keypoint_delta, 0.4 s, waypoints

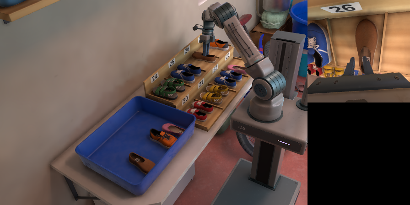R 212 917 1628, -12 97 -20, 53 23 81, 22. Base. Camera 1076, -7 61 79, 99 12 0

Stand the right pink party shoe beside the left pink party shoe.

R475475443499500499506501509 B500500500
